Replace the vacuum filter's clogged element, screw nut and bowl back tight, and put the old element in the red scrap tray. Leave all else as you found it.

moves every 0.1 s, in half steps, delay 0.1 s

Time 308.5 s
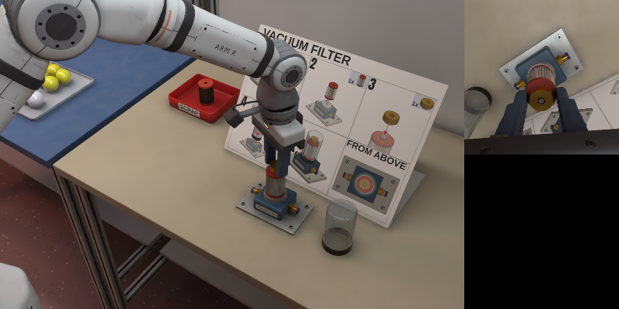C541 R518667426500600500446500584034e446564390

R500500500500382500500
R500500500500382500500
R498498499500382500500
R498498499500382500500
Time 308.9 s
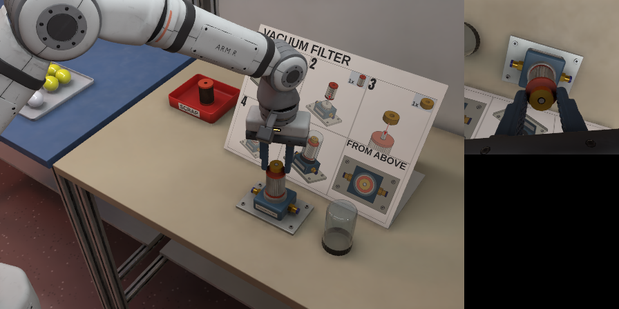C541 R519667426499600500401499515034e446564390

R500500500500382500500
R501500498500390500500
R500500500500428500500
hold
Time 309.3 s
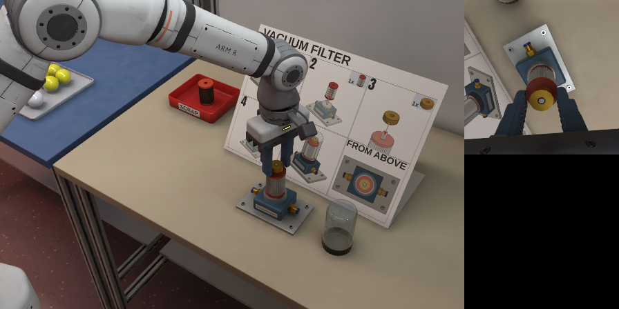C541 R518667426499600500420499440034e446564390

hold
R500500500500500500500
hold
hold
R500498500500500500466
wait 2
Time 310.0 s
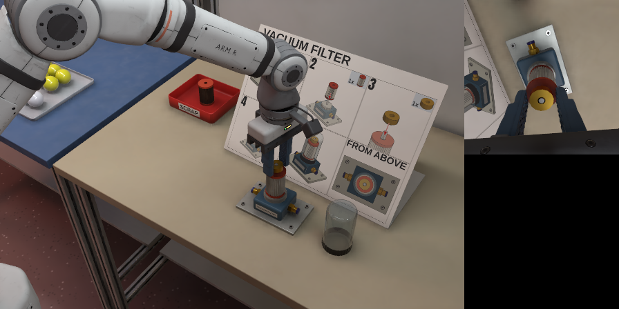C541 R518667427499600499424499435028e446564390

hold
R500500500500508500500
R500500500500548500500
R500500500500592500500
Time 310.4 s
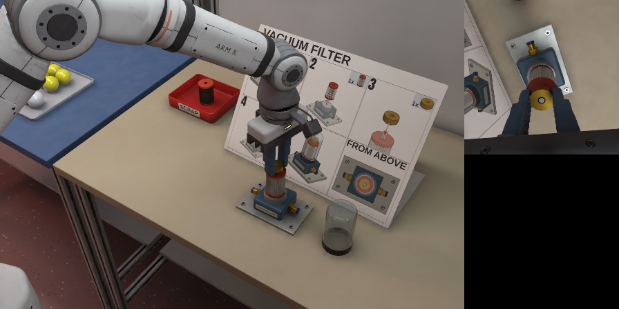C541 R518667427499600500420499439024e446564390

R498500499500616500500
R498500499500620500500
R498500499500622500500
R498500499498622499500
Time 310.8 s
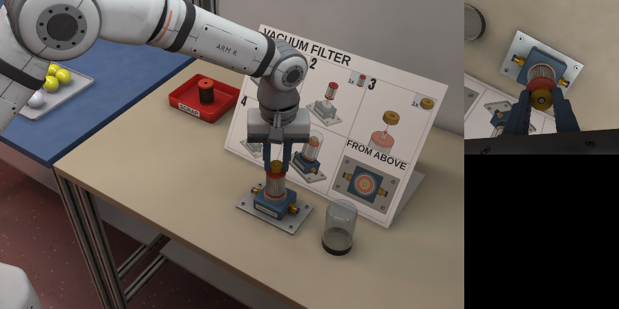C541 R519667426499600500401499516024e446564390

R498500499500620500500
R498500499500620500500
R498500499500622500500
R497500500500622500500
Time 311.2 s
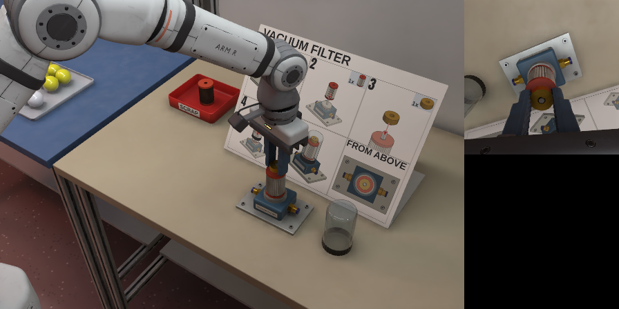C541 R519667426500600500449500586024e446564390

R497500500500620500500
R498498499500620500500
R497498500500620500500
R497498500500622500500
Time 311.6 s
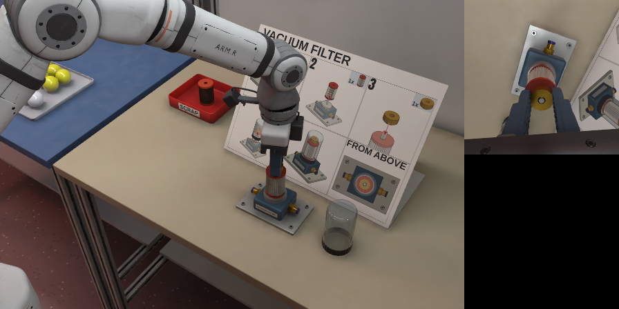C541 R519667426500600500532500595024e446564390

R499498502500622500500
R499498502500620500500
R500498500500620500500
R500498500500618500500
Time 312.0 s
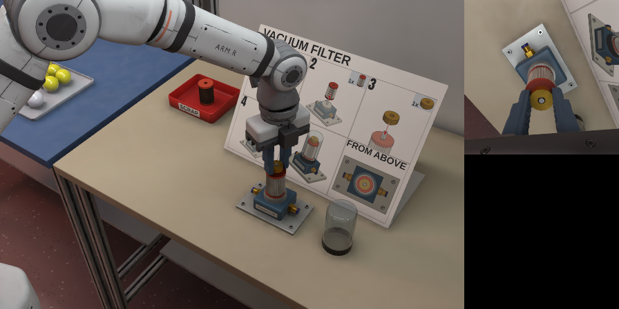C541 R518667426500600500593500537024e446564390

R500498500500598500500
R500498500500578500500
R502498501500568500500
R502500501500562500500
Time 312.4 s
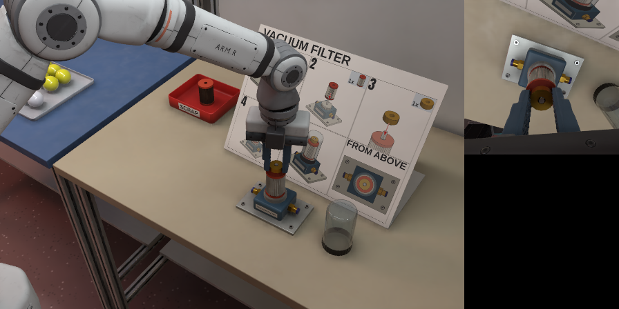C541 R518667426500600500596500473024e446564390

R500500500501542498500
hold
R500500500500506500500
hold
